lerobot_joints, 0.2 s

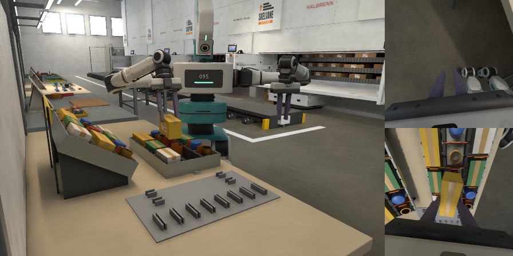R joints 85 42 -63 107 -101 97 39, 513 -161 1019, 34 14 -93, -37 93 0, 52. L joints 98 83 -80 122 101 -105 -132, 337 372 987, 0 0 -100, 12 -99 0, 24. Torso joints 328. Base. Camera 1594 -90 1259, -97 2 -25, 2 100 1
{"right_j1.pos": 85.1, "right_j2.pos": 42.3, "right_j3.pos": -63.4, "right_j4.pos": 107.3, "right_j5.pos": -100.9, "right_j6.pos": 97.1, "right_j7.pos": 39.2, "right_grip.pos": 41, "left_j1.pos": 98.3, "left_j2.pos": 82.9, "left_j3.pos": -79.6, "left_j4.pos": 122.4, "left_j5.pos": 101.0, "left_j6.pos": -105.1, "left_j7.pos": -132.1, "left_grip.pos": 19, "t1.pos": 328.0, "forward.pos": 0.0, "left.pos": 0.0, "turn_left.pos": 0.0}

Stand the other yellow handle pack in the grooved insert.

{"right_j1.pos": 86.2, "right_j2.pos": 34.7, "right_j3.pos": -64.8, "right_j4.pos": 96.2, "right_j5.pos": -102.5, "right_j6.pos": 94.3, "right_j7.pos": 29.5, "right_grip.pos": 33, "left_j1.pos": 98.2, "left_j2.pos": 83.0, "left_j3.pos": -79.6, "left_j4.pos": 122.4, "left_j5.pos": 101.0, "left_j6.pos": -105.0, "left_j7.pos": -132.2, "left_grip.pos": 19, "t1.pos": 328.0, "forward.pos": -0.1, "left.pos": 0.0, "turn_left.pos": 0.0}
